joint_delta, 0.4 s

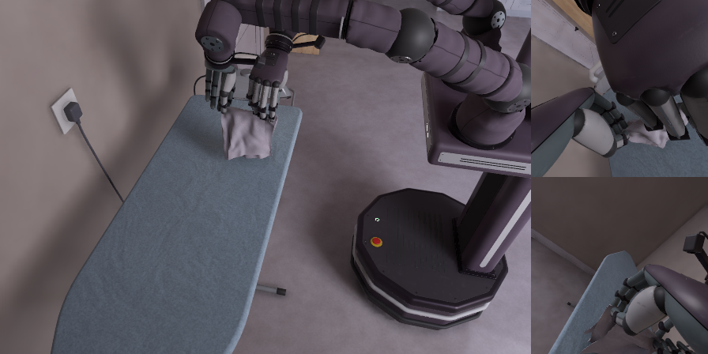R joints -32 64 26 53 -9 43 -43, 604 343 1044, 6 19 -98, 8 98 19, 0, tips 15 39 137, 21 51 140, 4 50 139, -13 48 136, -28 50 121. L joints 20 49 35 46 -20 79 -84, 727 338 1043, 13 18 -97, -14 98 16, 0, tips 16 -39 138, 21 -52 141, 4 -48 140, -13 -44 136, -28 -47 121. Torso joints 530. Camera 437 1115 1622, 16 -69 -71, -97 -22 -1

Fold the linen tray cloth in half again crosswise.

R517521539507525431461500t502511496i499492497m500498499r500500500l500500500 L495486464521458479504500t501487496i499511496m500504498r500500500l500499500
